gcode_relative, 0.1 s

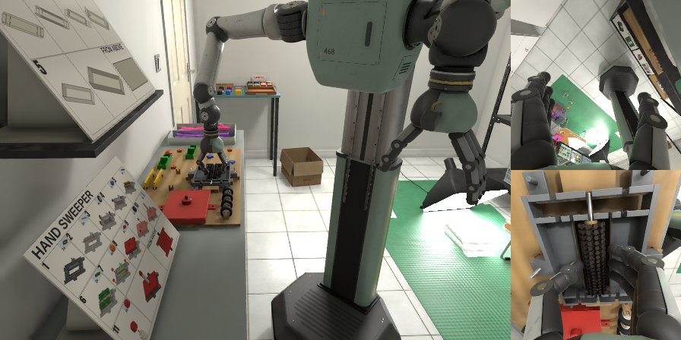R 266 -463 847, 1 0 -100, -73 69 0, 37, tips 0 -28 145, 23 26 146, 0 26 146, -23 27 146. L 455 359 1159, 0 0 -100, 0 -100 0, 126, tips 0 76 145, 23 -74 147, 0 -74 147, -23 -74 147. Base. Camera 1032 502 1400, -66 -63 -41, -69 72 0

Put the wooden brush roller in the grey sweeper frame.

T1 G91 G1 X-0.3 Y0.4 Z8.1 A0.0 B0.0 C0.0 S37.9
T1 M100 (ring) 0.0 -0.9 0.0
